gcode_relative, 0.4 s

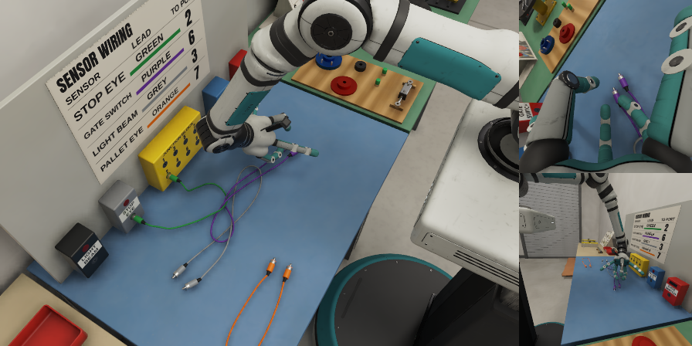R 541 -42 70, -26 -72 -64, 24 60 -77, 42, tips 0 -29 147, 113 -37 129, 17 24 147, -17 23 147, -113 -36 129. Base. Camera 207 618 958, 30 -49 -82, -86 -51 -1

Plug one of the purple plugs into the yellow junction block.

G91 G1 X-2.9 Y-4.1 Z-18.0 A-0.1 B0.6 C-3.7 S42.2
